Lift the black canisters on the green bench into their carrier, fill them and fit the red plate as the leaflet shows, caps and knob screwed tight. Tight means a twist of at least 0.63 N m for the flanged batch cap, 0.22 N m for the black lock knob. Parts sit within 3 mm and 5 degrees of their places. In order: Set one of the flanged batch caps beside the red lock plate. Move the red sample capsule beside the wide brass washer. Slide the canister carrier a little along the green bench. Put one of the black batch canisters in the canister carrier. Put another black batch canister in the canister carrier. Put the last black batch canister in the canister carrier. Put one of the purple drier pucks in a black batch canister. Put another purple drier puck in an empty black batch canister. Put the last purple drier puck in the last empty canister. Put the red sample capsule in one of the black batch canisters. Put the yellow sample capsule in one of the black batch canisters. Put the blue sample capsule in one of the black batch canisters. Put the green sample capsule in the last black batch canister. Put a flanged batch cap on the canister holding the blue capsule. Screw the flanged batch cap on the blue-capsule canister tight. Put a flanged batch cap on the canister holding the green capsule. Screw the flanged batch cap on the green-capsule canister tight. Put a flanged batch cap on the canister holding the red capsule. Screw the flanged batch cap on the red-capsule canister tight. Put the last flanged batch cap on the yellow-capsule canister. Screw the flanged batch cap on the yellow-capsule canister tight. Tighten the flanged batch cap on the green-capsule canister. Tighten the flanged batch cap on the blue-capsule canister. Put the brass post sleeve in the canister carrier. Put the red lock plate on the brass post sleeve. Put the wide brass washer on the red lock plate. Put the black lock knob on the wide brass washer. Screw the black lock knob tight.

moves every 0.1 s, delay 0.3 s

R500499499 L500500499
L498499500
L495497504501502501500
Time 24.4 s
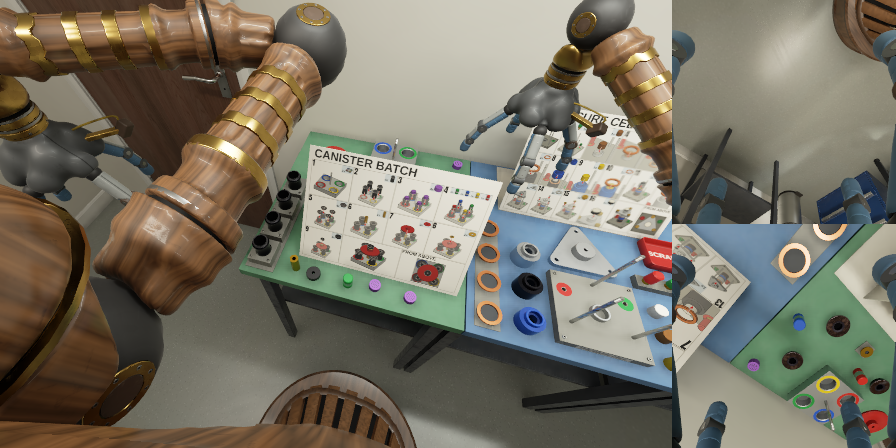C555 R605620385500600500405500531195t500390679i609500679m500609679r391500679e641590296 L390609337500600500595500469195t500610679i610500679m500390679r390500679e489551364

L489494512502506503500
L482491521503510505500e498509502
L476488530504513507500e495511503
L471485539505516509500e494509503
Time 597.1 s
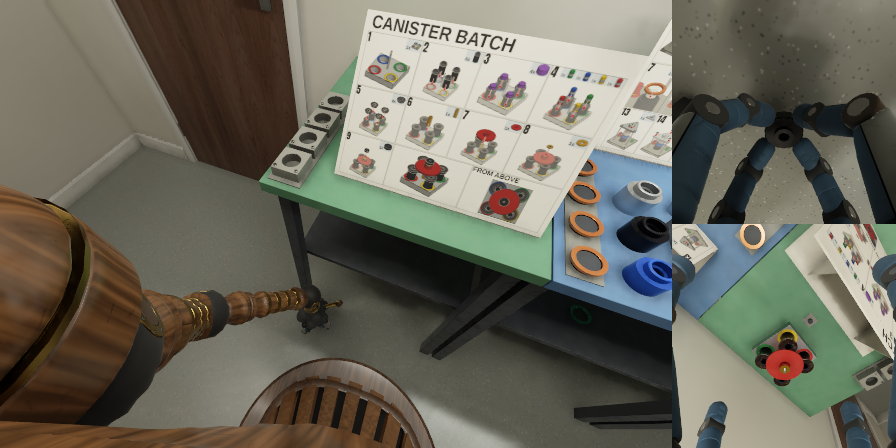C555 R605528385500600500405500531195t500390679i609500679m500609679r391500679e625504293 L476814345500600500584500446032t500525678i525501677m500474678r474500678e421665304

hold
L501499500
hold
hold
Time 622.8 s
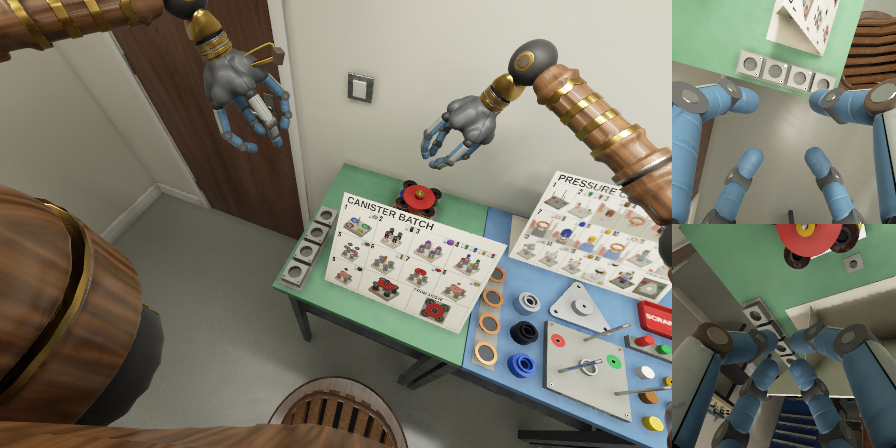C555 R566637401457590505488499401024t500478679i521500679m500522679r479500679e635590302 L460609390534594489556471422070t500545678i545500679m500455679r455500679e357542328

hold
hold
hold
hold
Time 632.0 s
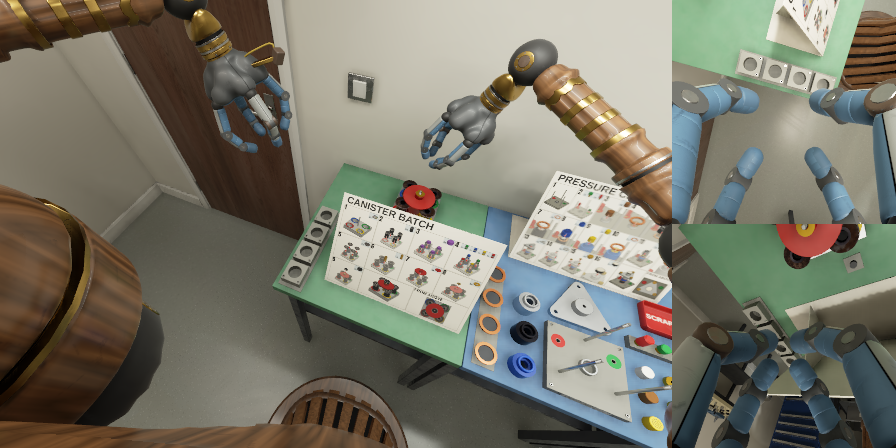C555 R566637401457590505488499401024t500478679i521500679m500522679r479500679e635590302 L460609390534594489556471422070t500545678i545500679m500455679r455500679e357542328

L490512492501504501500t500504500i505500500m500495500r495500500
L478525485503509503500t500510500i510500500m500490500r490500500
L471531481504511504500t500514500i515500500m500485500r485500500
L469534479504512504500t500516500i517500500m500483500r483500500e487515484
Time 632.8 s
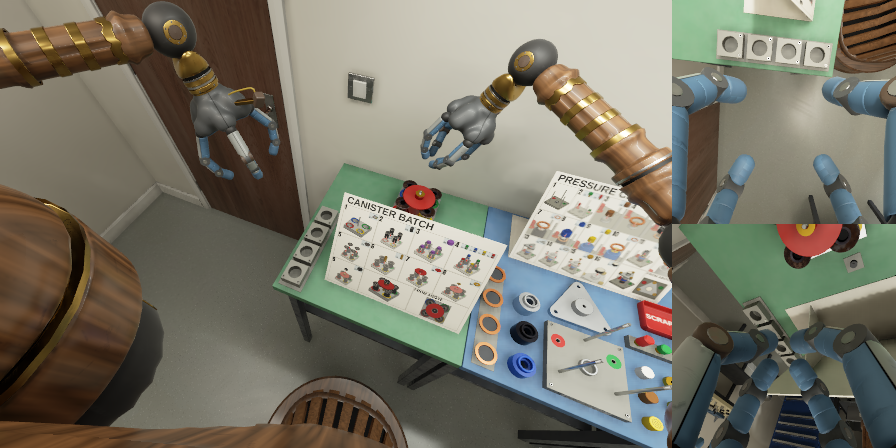C555 R566636401457590505488499401024t500478679i521500679m500522679r479500679e636590302 L444627381526596489540479411110t500565679i564500679m500436679r436500679e349550318

L468535479504512505500e491511482
L468535479504512505500e491509480
Re498499503 L468535479503512505500e491511480
L469535480503512505500e491512479
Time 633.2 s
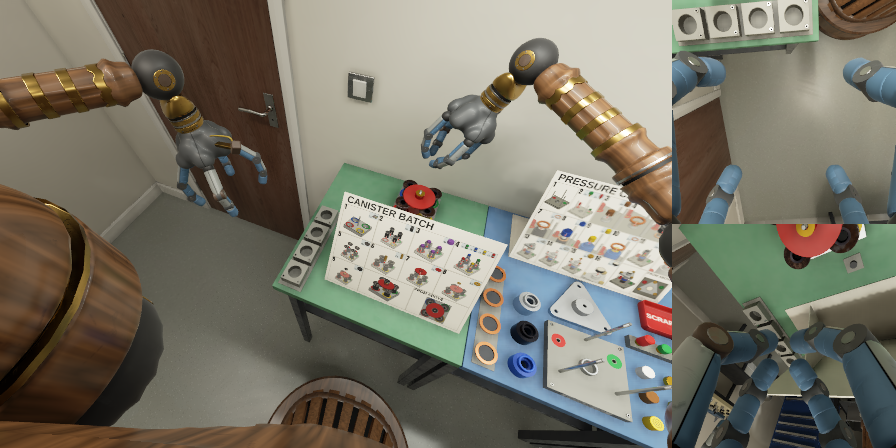C555 R566637401457590505488499401024t500478679i521500679m500522679r479500679e635590302 L429644373517598491523487404148t500584679i583500679m500416679r416500679e343557307

L469535480504513505500e493511480
L469537479504513505500e493512479
Re497499502 L471538481504513505500e494511481
Re497501502 L474541481504513505500e496514485
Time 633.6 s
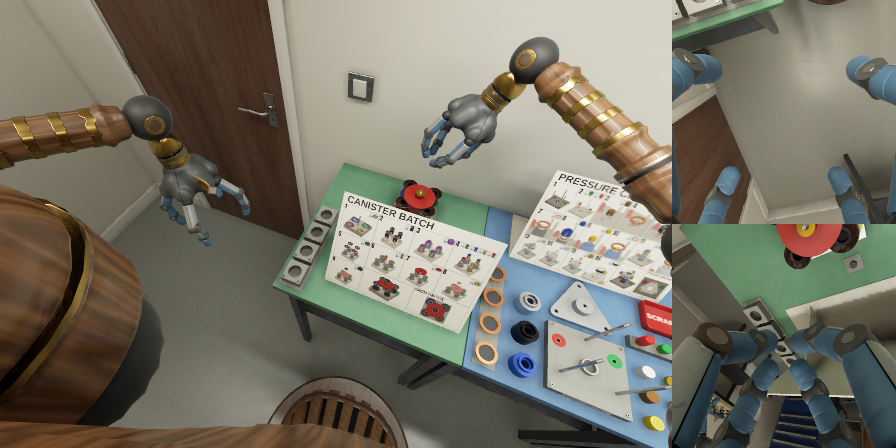C555 R566636401457590505488499401024t500478679i521500679m500522679r479500679e636589302 L414659365509599494504493400150t500585679i585500679m500415679r415500679e338561296

L479543483504513505500e498517489
L483545485503514504500e499521492
L487548487502514502500e501523497
L491549489501514501500
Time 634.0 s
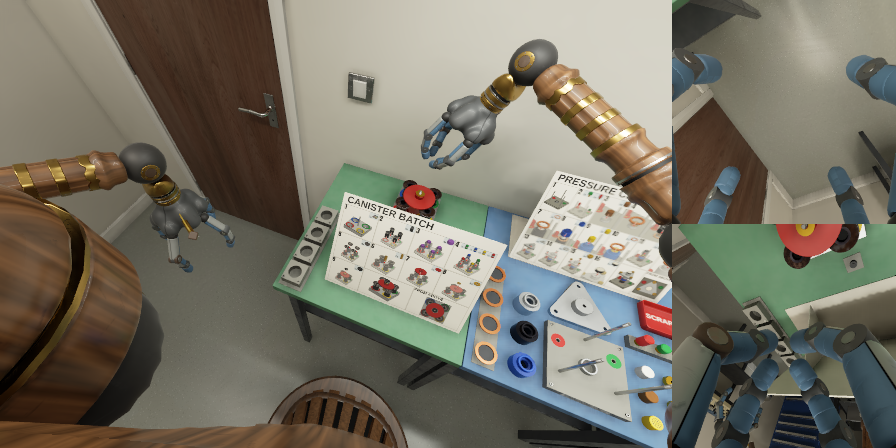C555 R566637402457590505488499401024t500478679i521500679m500522679r479500679e636590302 L402679357502600498484499401150t500585679i585500679m500415679r415500679e336568287

L495549491500514500500
L499550492500513500500
L501551493500513501500e507528511
L502551493501514501500e509527514
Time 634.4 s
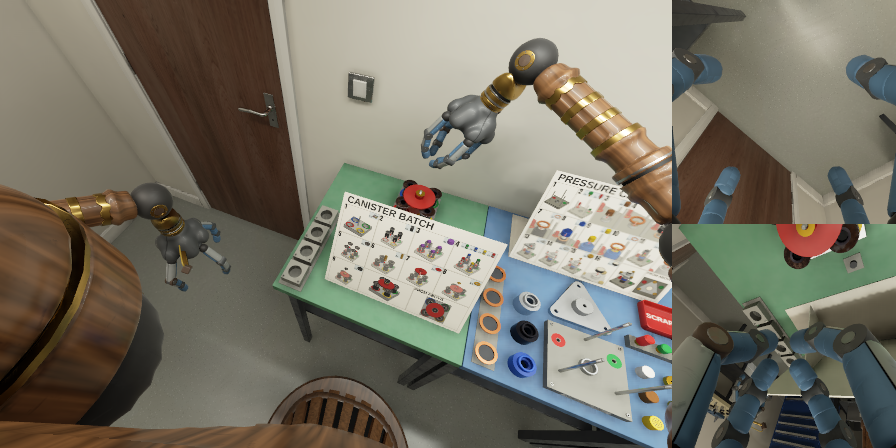C555 R566636402457590505488499401024t500478679i521500679m500522679r479500679e635590302 L397701353501600499462500408150t500585679i585500679m500415679r415500679e337578285

L502551493501514500500
L502551494501514500500
L502550494501514500500
L502550493500515500500
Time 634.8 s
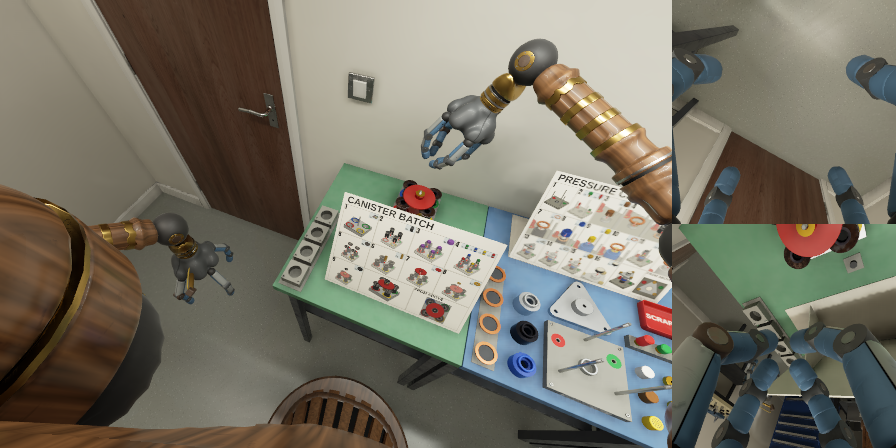C555 R566636402457590505488499401024t500478679i521500679m500522679r479500679e635590302 L398725350500600499443500418150t500585679i585500679m500415679r415500679e340591290

L503550493500516501500
L504550492501516501500t500502500i502500500m500498500r498500500e518528517
L506547491502516499500t500507500i507500500m500493500r493500500
L507544490503517498500t500510500i510500500m500490500r490500500e516528504
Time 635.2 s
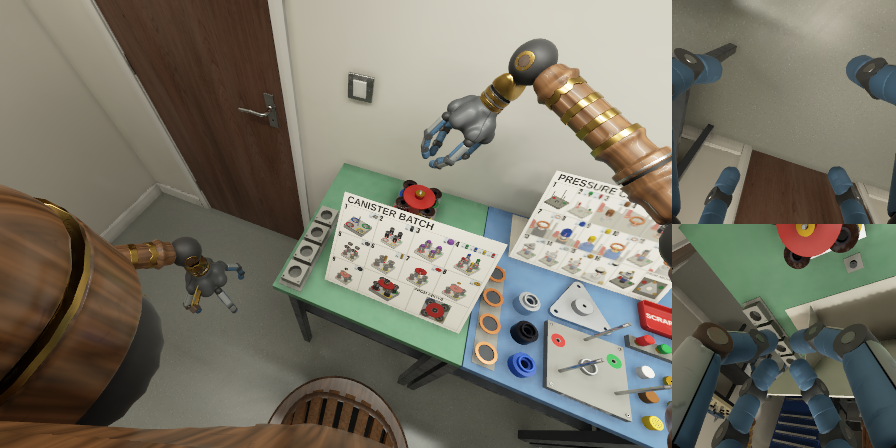C555 R566636402457590505488499401024t500478679i521500679m500522679r479500679e636590302 L398749348500600499425499434150t500585679i585500679m500415679r415500679e347604296

L508540489504517498500t500507500e514534489
L508537489504517497500e513537477
L509536489505516496500e514537473
L510535488505516496500e516535473
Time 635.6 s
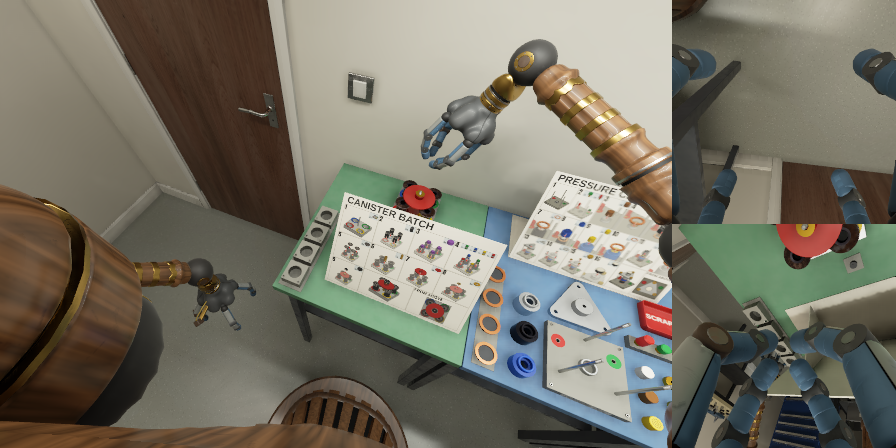C555 R566637401457590505488499401024t500478679i521500679m500522679r479500679e635590302 L401770344503600502410503456168t500594679i593500679m500407679r407500679e353617296

L511534487505517497500e518534475
L512533488505517497500e520532478
L512532488505516496500e521529481
L511531488505516496500e521526485
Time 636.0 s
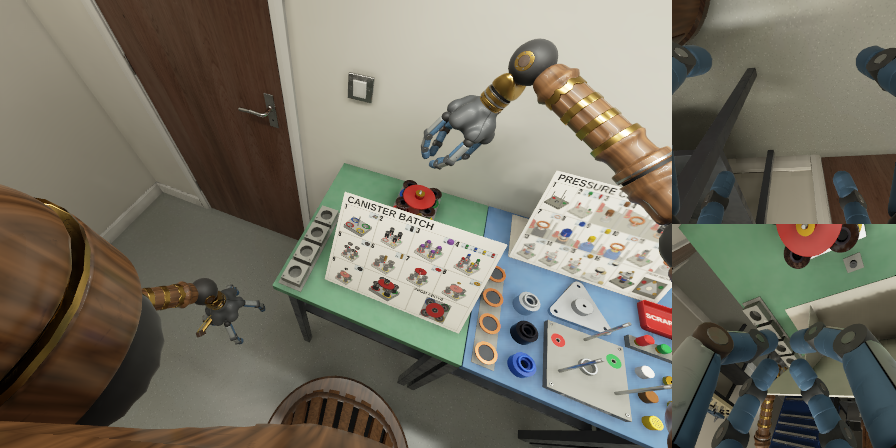C555 R566636402457590505488499401024t500478679i521500679m500522679r479500679e635590303 L406786339510599506402511482169t500594679i595500679m500405679r405500679e360632286

L511530488505517497500e522525489
L511529488505517497500e523523493
L510527489504515497500e523520499
L510525490503514497500e523518503
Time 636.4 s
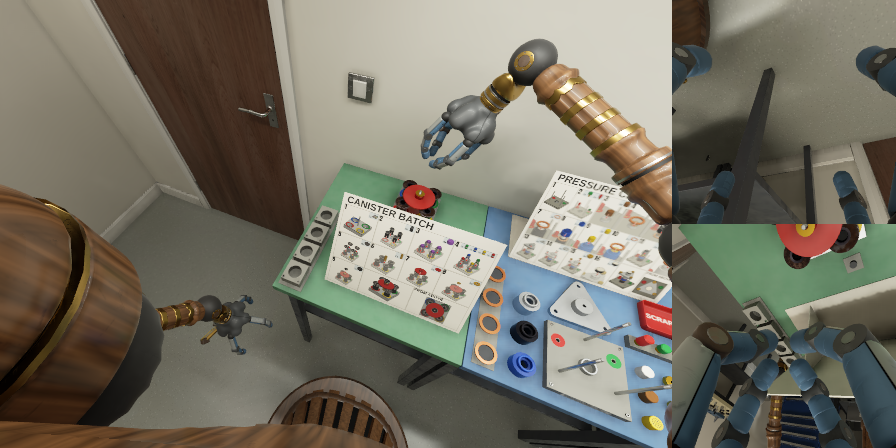C555 R566636402457590505488499401024t500478679i521500679m500522679r479500679e635590303 L411801334519598510402518509169t500594679i595500679m500405679r405500679e369644279

L509523491503513497500e522517504
L507521492504512498500e523516502
L506520493503511498500e526518498
L507519493503511498500e530520496
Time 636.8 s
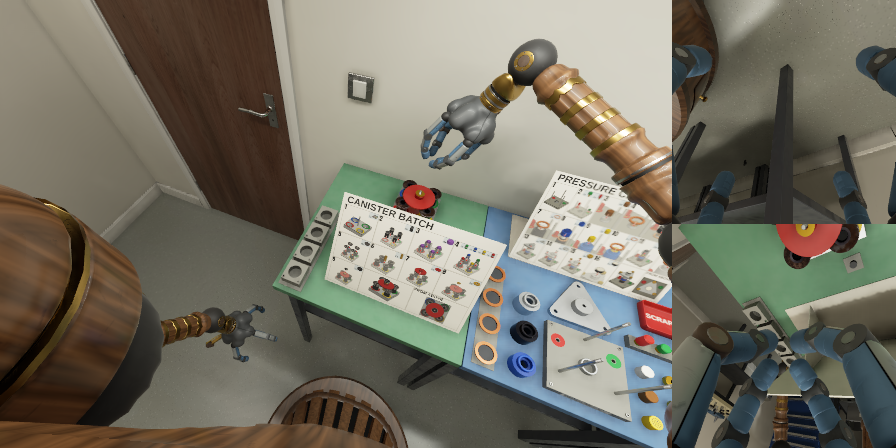C555 R566636402457590505488499401024t500478679i521500679m500522679r479500679e635590303 L416813330527596509408522532169t500594679i595500679m500405679r405500679e379652279

L507520493503512498500e534521496
L506516493503509499500e530517499
L504508495502504500500e515508501
hold
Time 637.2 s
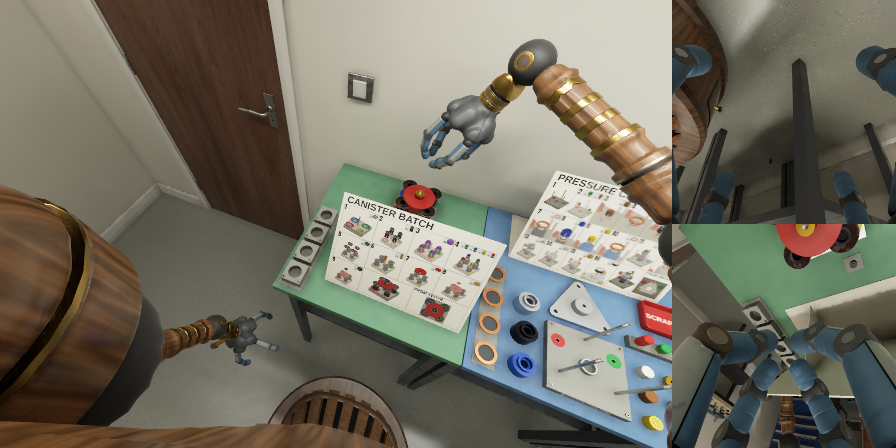C555 R566636402457590505488499401024t500478679i521500679m500522679r479500679e635590303 L419822327532594509416524548169t500594679i595500679m500405679r405500679e392661277

hold
L500499500500500500500
hold
hold
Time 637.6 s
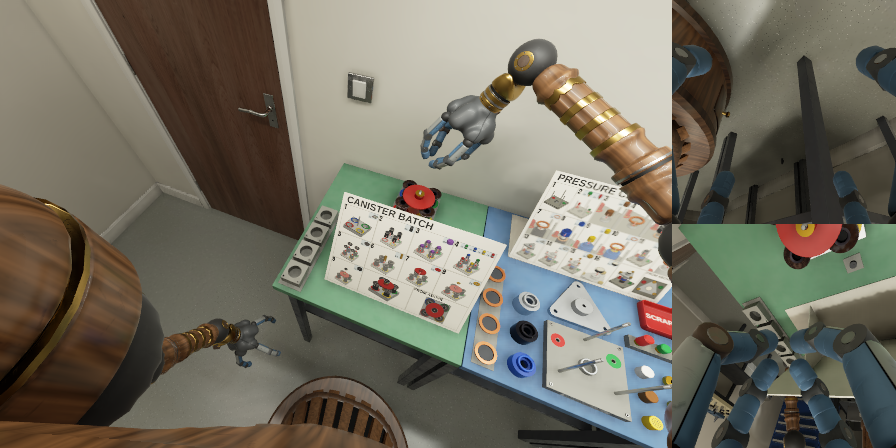C555 R566636402457590505488499401024t500478679i521500679m500522679r479500679e635590303 L420824326533594509418524552169t500594679i595500679m500405679r405500679e395663277

R500482497t500495500i505500500m500505500r495500500 Lt500492500i496500500m500504500r504500500
R500464496t500489500i511500500m500510500r489500500e501481505 Lt500487500i490500500m500510500r509500500
R500454495t500485500i515500500m500515500r484500500e501474507 Lt500487500i489500500m500511500r511500500
R500450495t500487500i514500500m500514500r486500500e500473507 L500499499t500493500i489500500m500511500r511500500
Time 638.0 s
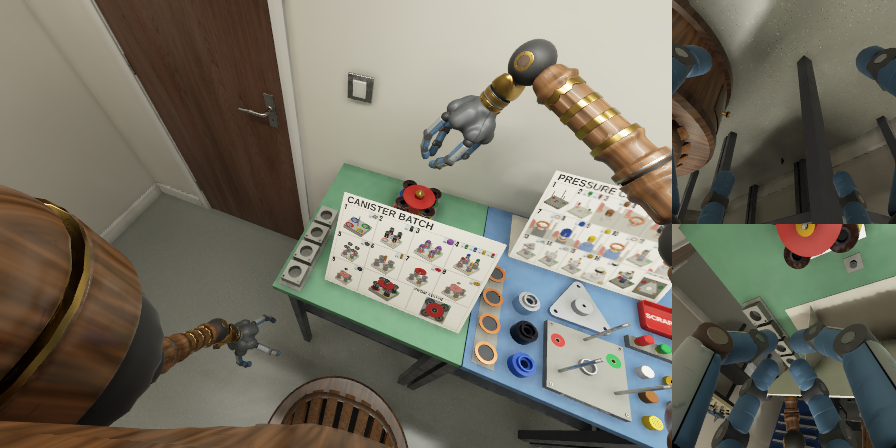C555 R566634401457590505487499401026t500477679i522500679m500523679r478500679e635589303 L420824326533594509418524552167t500593679i594500679m500406679r406500679e395663277

R502448495e499473507 Li489500500m500511500r511500500
R505449494e500472505 Lt500498500i489500500m500511500r511500500
R508450493e500473504 Lt500496500i489500500m500512500r511500500
R510450493e500472503 Lt500493500i488500500m500512500r511500500
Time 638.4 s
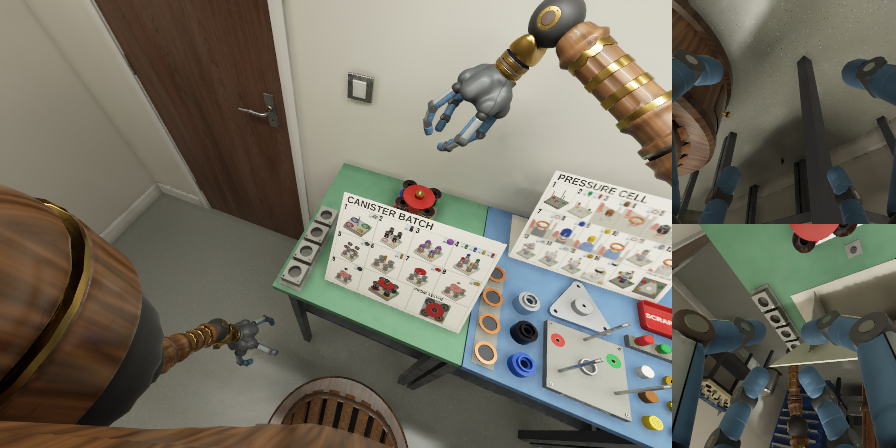C555 R566612400457590505487500401057t500461679i538500678m500538679r462500678e637577304 L420824326533594509418524552141t500580679i580500679m500420679r420500679e396663277

R511453493502500498500e502472499 Lt500492500i488500500m500512500r512500500
R512456492505501495500e505473495 Lt500492500i488500500m500512500r512500500
R512462491509502493500e509475491 Lt500489500i488500500m500512500r512500500
R513466492511503490500e511476487 Lt500488500i488500500m500512500r513500500
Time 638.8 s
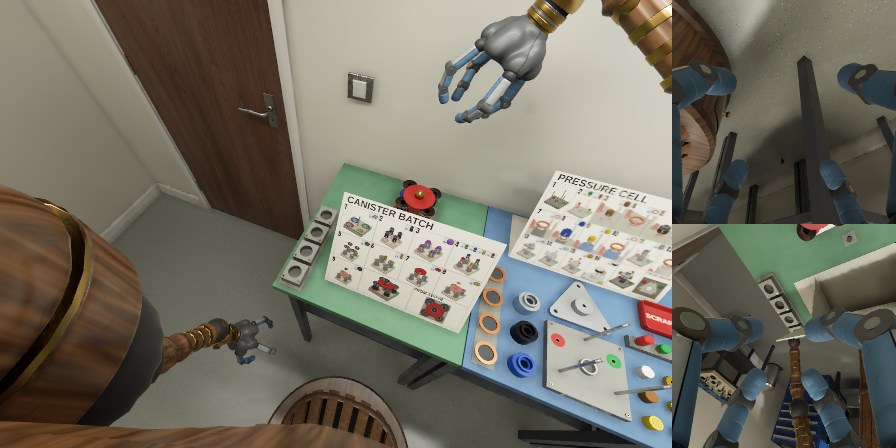C555 R570590398459591506487501401060t500460679i539500678m500540679r461500679e638564304 L420824326533594509418524552119t500573679i566500679m500434679r433500679e395663277

R515463491511503490500e509474488 Lt500488500i487500500m500513500r513500500
R517458491510502491500e508472487 Lt500488500i487500500m500513500r513500500
R519456490510502492500e508471485 Lt500488500i488500500m500511500r512500500
R520455490510502492500e508470483 Lt500488500i494500500m500506500r506500500
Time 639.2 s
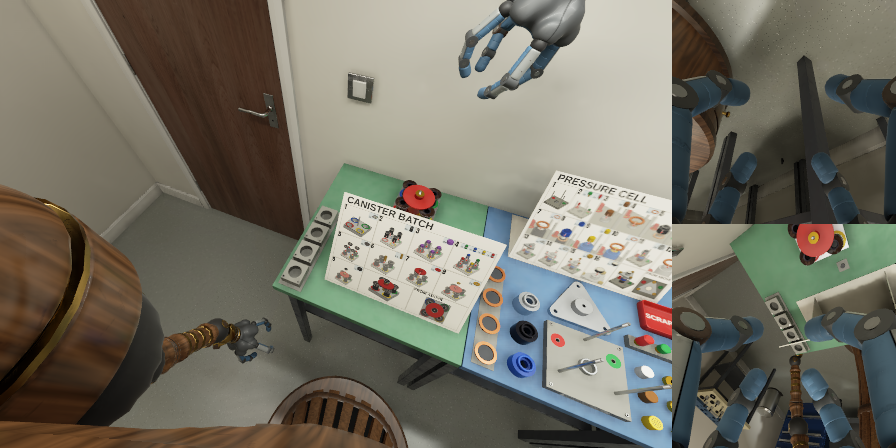C555 R576574395472593522484518403060t500460679i539500678m500540679r461500679e643553298 L420824326533594509418524552091t500559679i551500679m500449679r449500679e396663277

R520454490509502492500 Lt500488500i496500500m500504500r504500500
R519453489509502492500 Lt500497499i493500498m500507498r508500498
R519454490509502492500e504473483 Lt500499500i499500500m500501500r502500500
R520455490509503491500e502472484 Lt500498500
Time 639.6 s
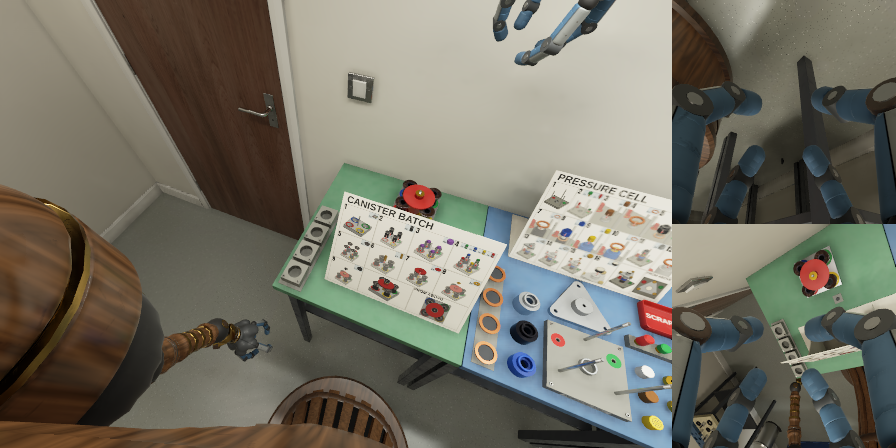C555 R585554392485592537485534407060t500460679i539500678m500540679r461500679e647540291 L419824326533594509418524552065t500544679i541500679m500459679r459500679e395663277

R520454489509503491500e502474483 Lr497500500
R519454490510502492500e501475483 Li501500500m500499500
R519454490510502492500e501476482 Lr499500500
R520455490509502492500e500478484
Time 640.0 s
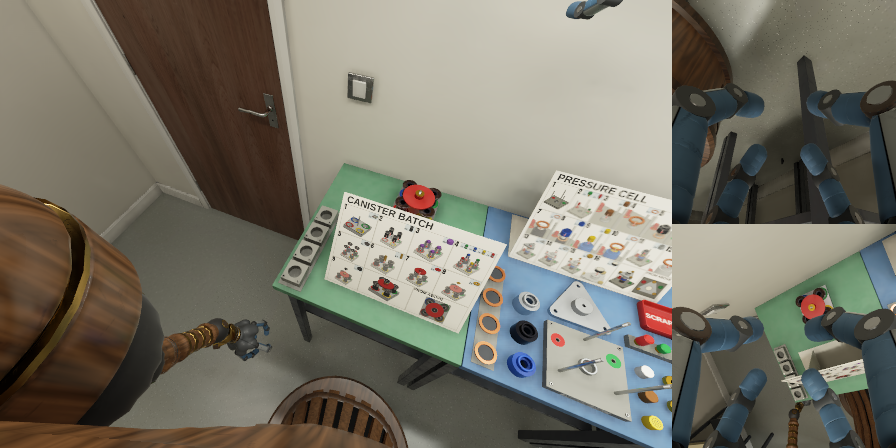C555 R594533389498587550487549414060t500460679i539500678m500540679r461500679e648527283 L420824326533594509418524552061t500541679i539500679m500461679r461500679e396663277

R520455490509503492500e499479484
R520455490510503491500e499480483
R519455490510502491500e499481483
R518456490509502492500e498482484
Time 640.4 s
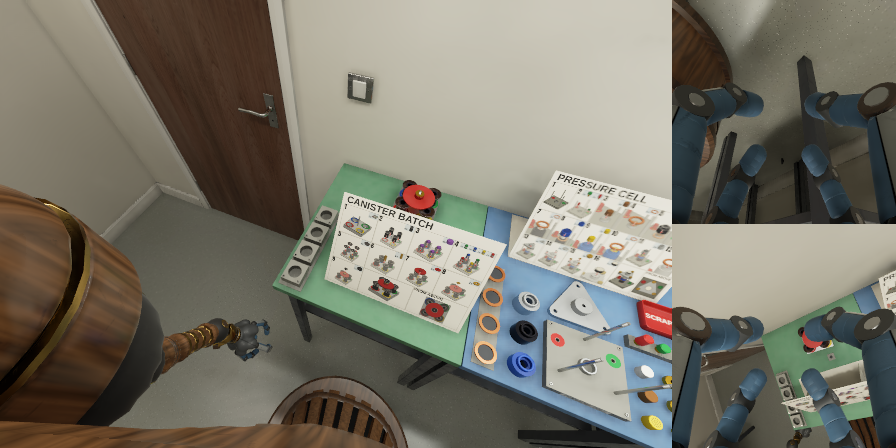C555 R604512385510578561491562422060t500460679i539500678m500540679r461500679e649517275 L420824326533594509418524552060t500540679i540500679m500460679r460500679e396663277

R516462491508502493500
R513470493507502494500
R507484496
R502495498
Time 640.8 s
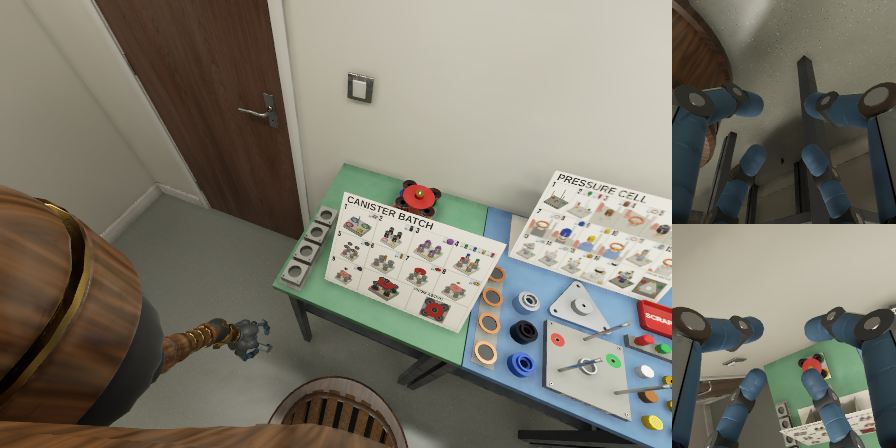C555 R612493382521568571497573431060t500460679i539500678m500540679r461500679e648509267 L420824327533594509418524552060t500540679i540500679m500460679r460500679e395663277

hold
hold
hold
hold
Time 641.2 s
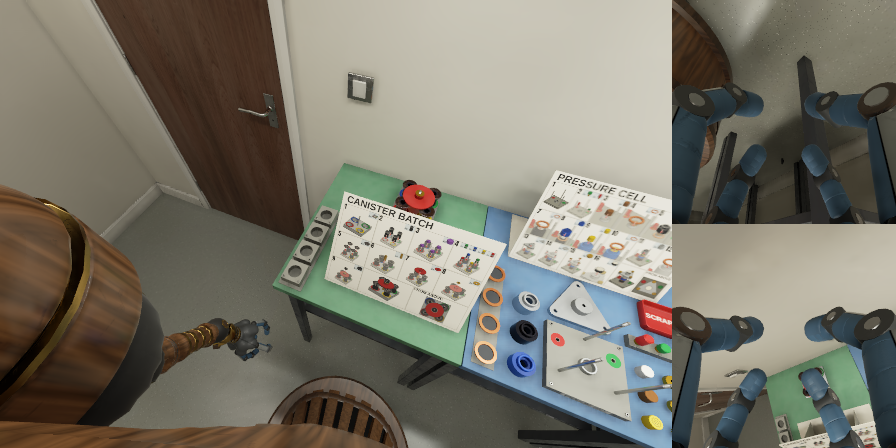C555 R614489382523565572498575434060t500460679i539500678m500540679r461500679e648508266 L420824326533594509418524552060t500540679i540500679m500460679r460500679e395663277

hold
R500499497
hold
hold
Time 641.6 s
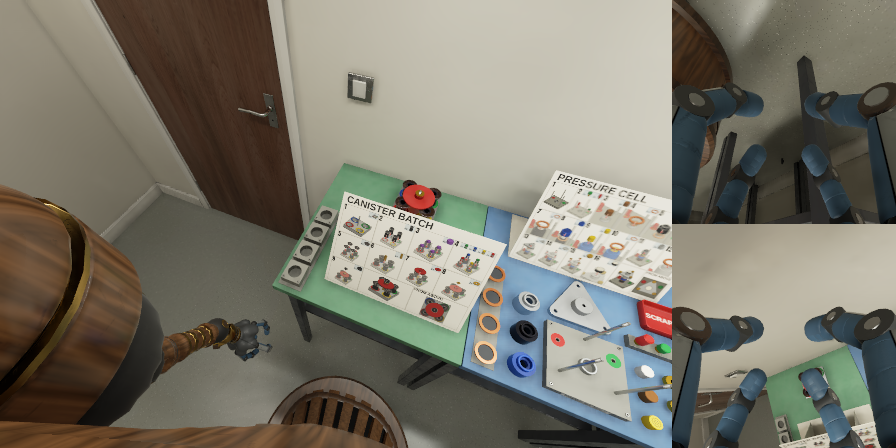C555 R614489381524565573498575434060t500460679i539500678m500540679r461500679e648508266 L420824326533594509418524552060t500540679i540500679m500460679r460500679e395663277

hold
B499499499
B498495496
B495489491
R503499496501500500500 B492484487
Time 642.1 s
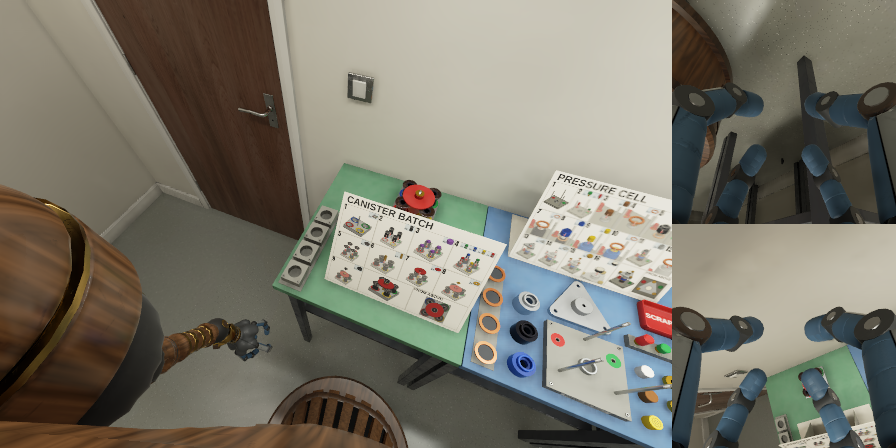C555 R614489381524565572498575434060t500460679i539500678m500540679r461500679e648508265 L420824326533594509418524552060t500540679i540500679m500460679r460500679e395663277

B490479482
B487473478
B484468474
B482464470
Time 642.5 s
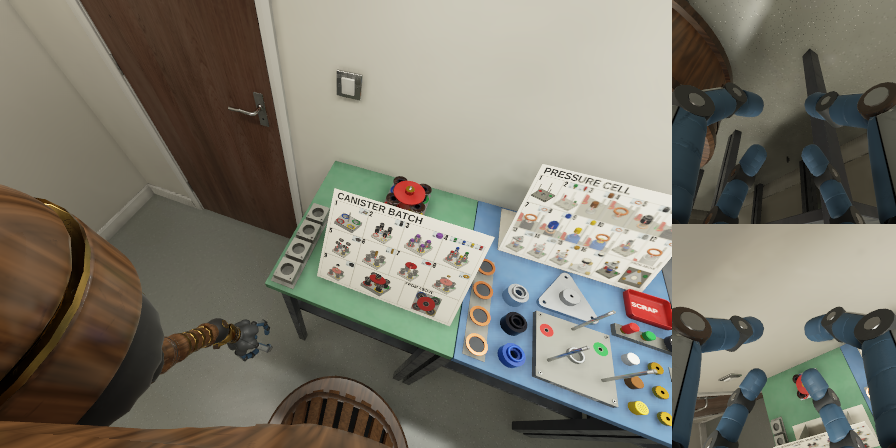C555 R614489381524564573499575434060t500460679i539500678m500540679r461500679e649508264 L420824326533594509418524552060t500540679i540500679m500460679r460500679e396663276

B480460466
B478455462
B475452459
B473449456
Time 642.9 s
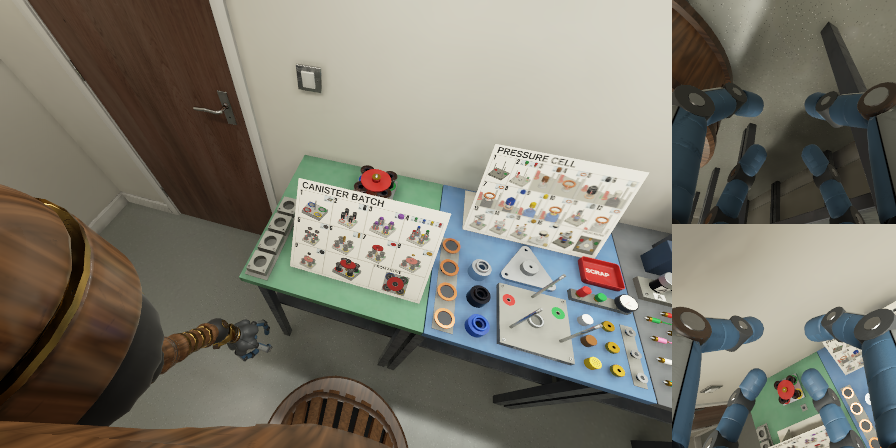C555 R614489381524564573499575434060t500460679i539500678m500540679r461500679e649508265 L420824326533594509418524552060t500540679i540500679m500460679r460500679e396663277

B472445454
B471443452
B469441450
B468439448
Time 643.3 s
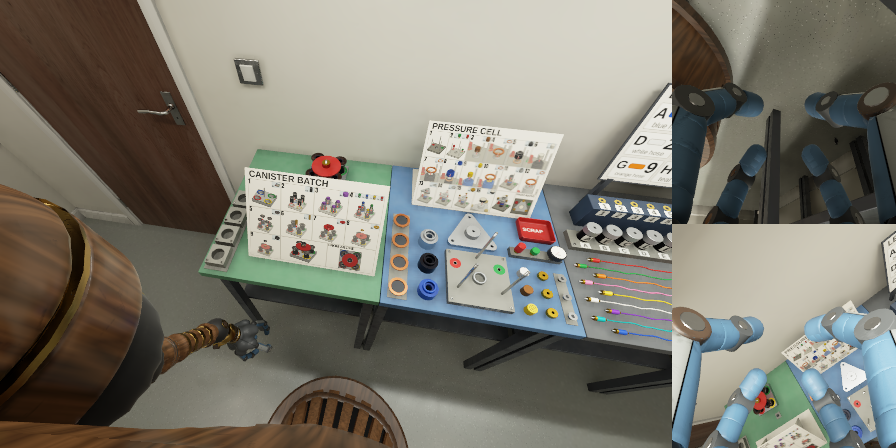C555 R614489381524564573499575434060t500460679i539500678m500540679r461500679e648508265 L420824326533594509418524552060t500540679i540500679m500460679r460500679e395663277

B467438447
B467437446
B467437446
B467437446
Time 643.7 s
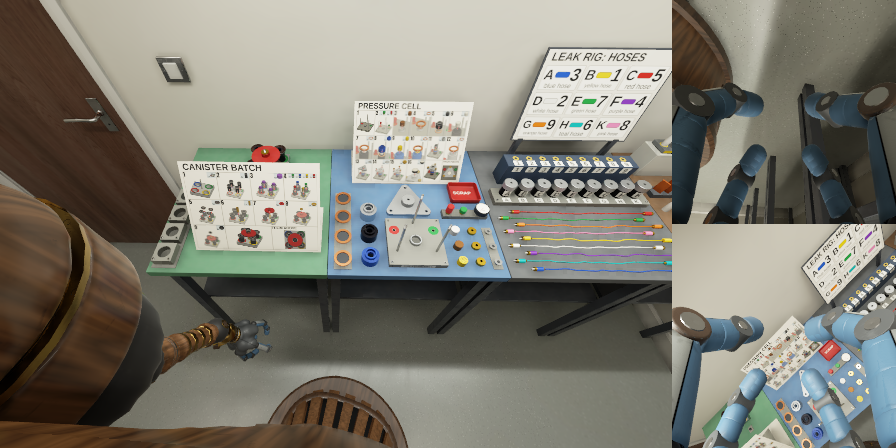C555 R614489381524564573498575434060t500460679i539500678m500540679r461500679e648508265 L419824326533594509418524552060t500540679i540500679m500460679r460500679e395663277

B467437446
B468438447
B469440449
B469442451
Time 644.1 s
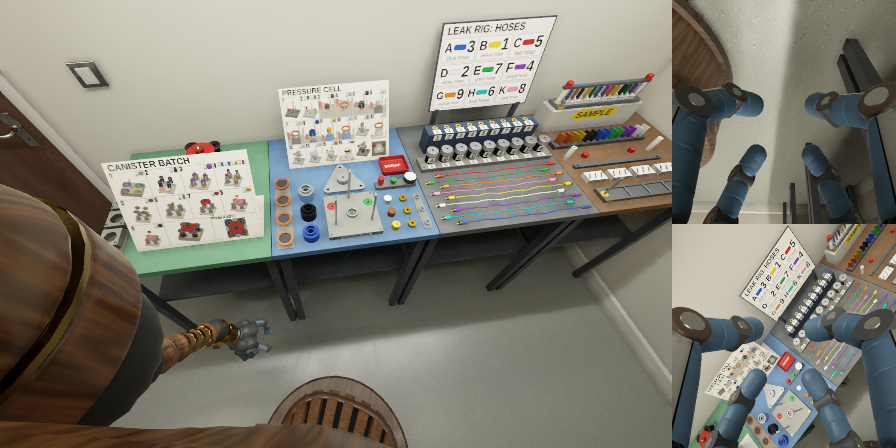C555 R614489381523564573498575434060t500460679i539500678m500540679r461500679e648508265 L419824326533594509418524552060t500540679i540500679m500460679r460500679e395663277

B471444452
B473447454
B474450458
B476454461
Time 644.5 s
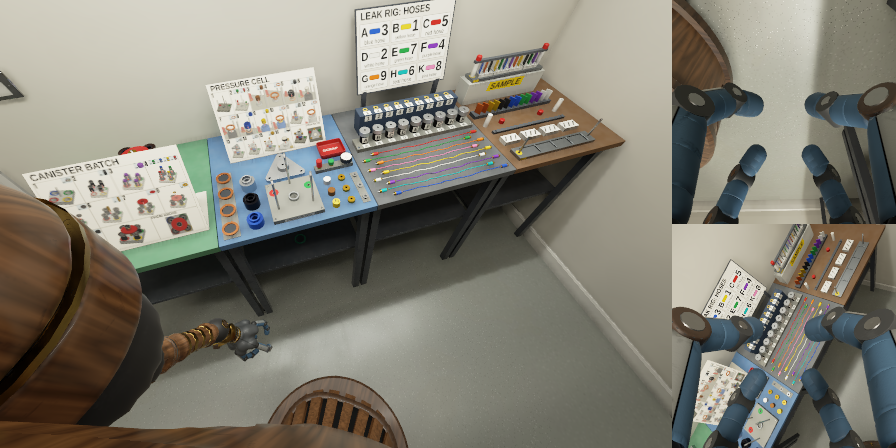C555 R614489381523564573498575434060t500460679i539500678m500540679r461500679e648508265 L419824326533594509418524552060t500540679i540500679m500460679r460500679e395663277

B479458464
B481462467
B483466471
B486470476
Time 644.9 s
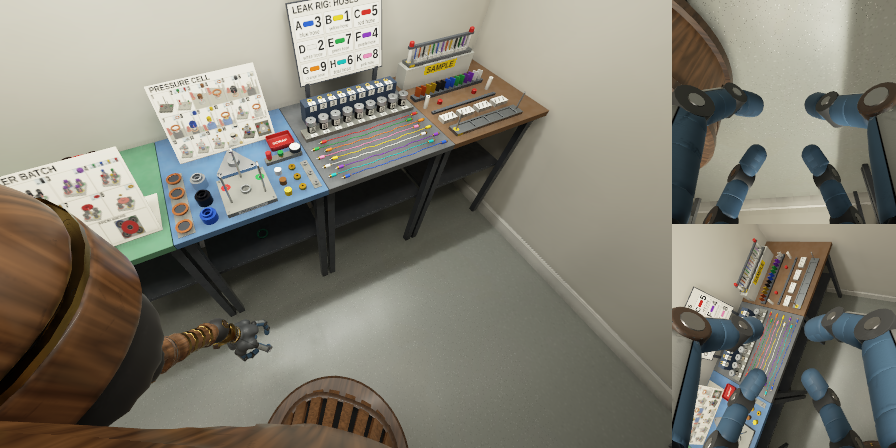C555 R614489381523564573498575434060t500460679i539500678m500540679r461500679e647508266 L419824327533594509418524552060t500540679i540500679m500460679r460500679e395663278

B488475480
B491481484
B494487488
B496492493
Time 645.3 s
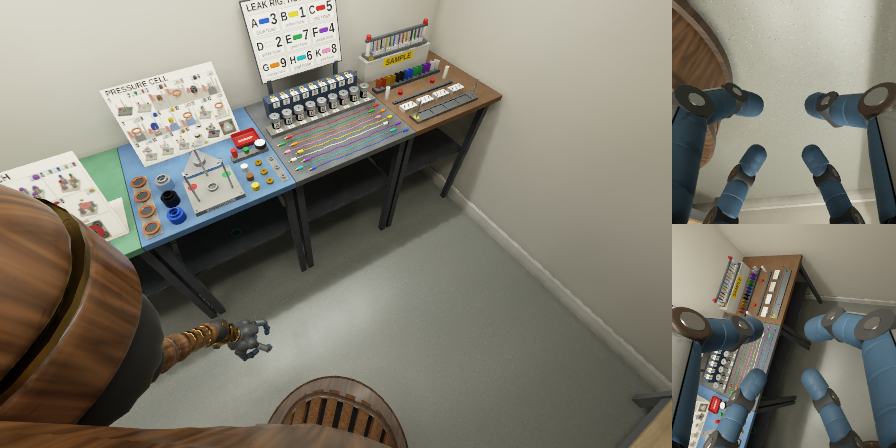C555 R614489381523564573498575434060t500460679i539500678m500540679r461500679e647508266 L419824327533594509418524552060t500540679i540500679m500460679r460500679e395663278

hold
hold
hold
hold
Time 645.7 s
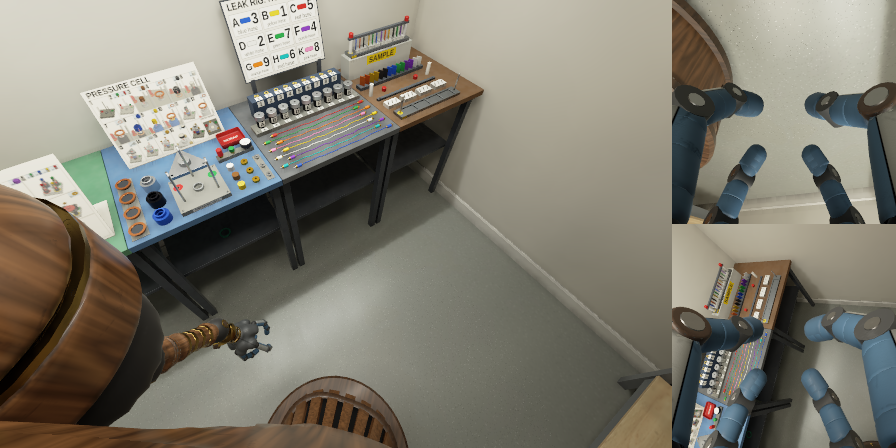C555 R614489382523564573498575434060t500460679i539500678m500540679r461500679e647508266 L419824327533594509418524552060t500540679i540500679m500460679r460500679e395663278

hold
hold
hold
hold
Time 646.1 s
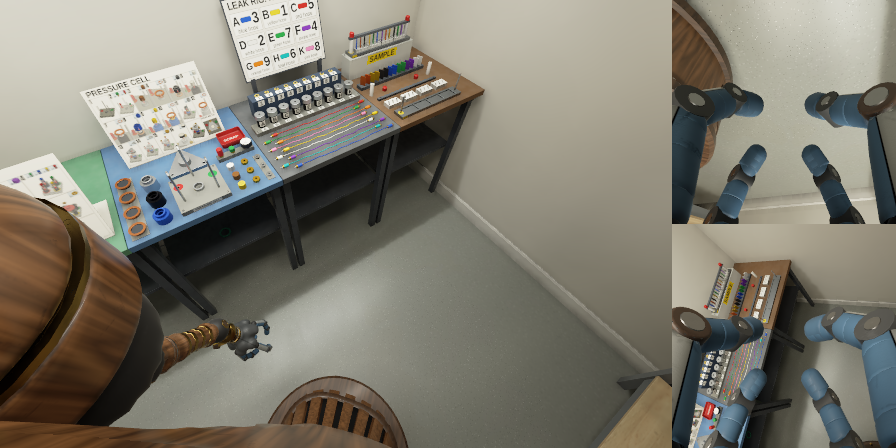C555 R614489381524564573499575434060t500460679i539500678m500540679r461500679e648508265 L420824326533594509418524552060t500540679i540500679m500460679r460500679e396663277

hold
hold
L500499500
L501499503501499500500
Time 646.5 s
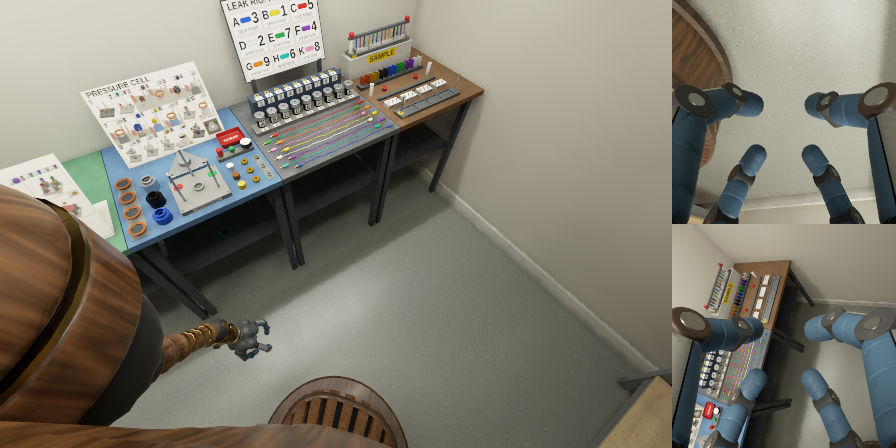C555 R614489381524564573499575434060t500460679i539500678m500540679r461500679e648508265 L420824326533594509418524552060t500540679i540500679m500460679r460500679e395663277

L502499506501497500500
L502499508501496500500
L503498511501495500500
L504498515502494500500
